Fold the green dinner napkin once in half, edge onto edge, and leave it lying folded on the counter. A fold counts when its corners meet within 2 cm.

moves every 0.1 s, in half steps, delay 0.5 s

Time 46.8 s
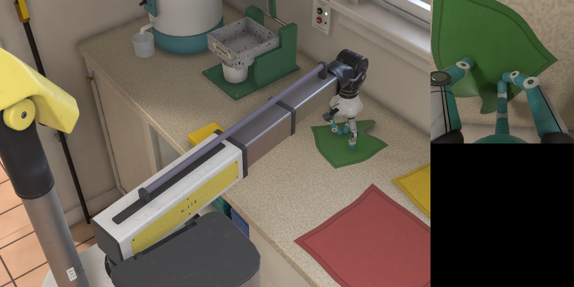C542 R581796586500600501478499598034t500444647i508505646m492506646e563735568

hold
hold
Rt500514500
Rt500517500
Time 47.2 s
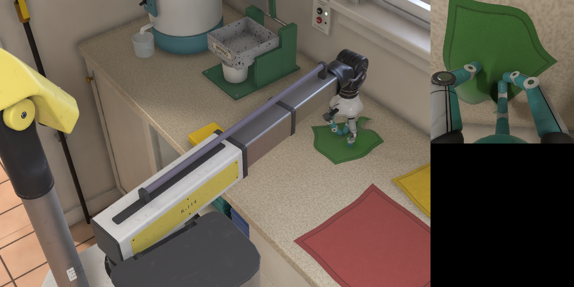C542 R581796586500600501478499598030t500450647i508505646m492506646e563735568

Rt500517500
R500502504t500515499
hold
hold
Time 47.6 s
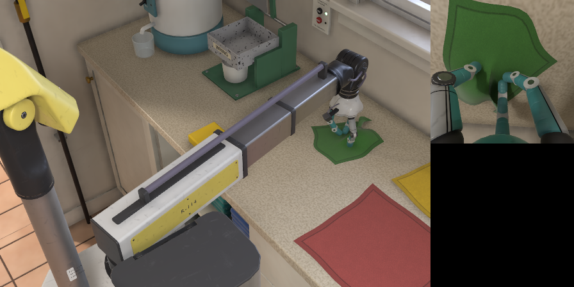C542 R581796586500600501478499598030t500451647i508505646m492506646e563735568

hold
hold
hold
hold
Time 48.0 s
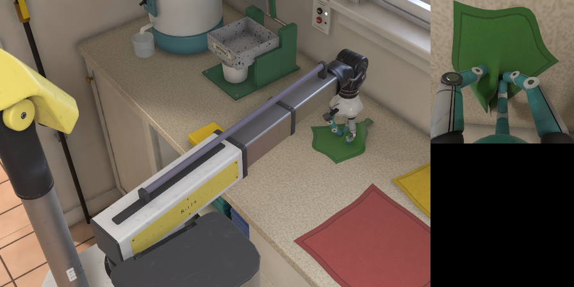C542 R581796585500600500478500598021t500464647i508505647m491506647e563735568

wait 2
Rt500510501
hold
Rt500511501
Rt500513499
hold
Rt500507499
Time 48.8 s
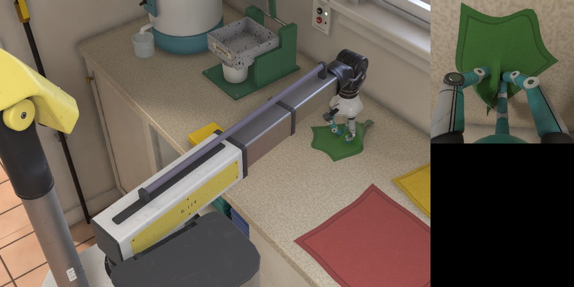C542 R581796585500600501478499598018t500468647i508505647m491505646e563735568

hold
hold
hold
Rt500512498
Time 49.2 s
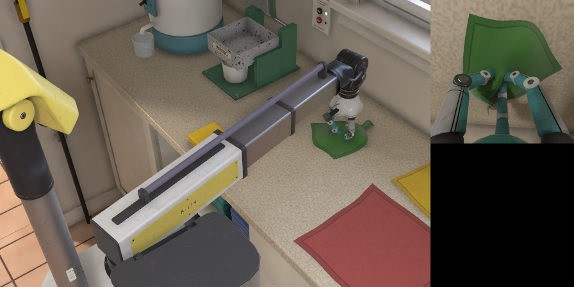C542 R581796585500600500478500598010t500480647i508505647m492505647e563735568

hold
Rt500512498
hold
hold
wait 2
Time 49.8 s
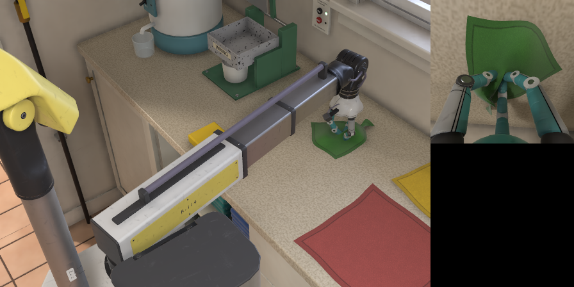C542 R581796585500600500478499598007t500485647i509506647m492506647e563735568

hold
hold
hold
hold
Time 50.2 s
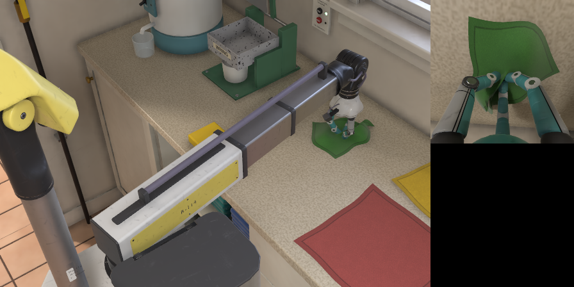C542 R581796585500600501478499598006t500489647i509508647m492507647e563735568

hold
hold
hold
hold
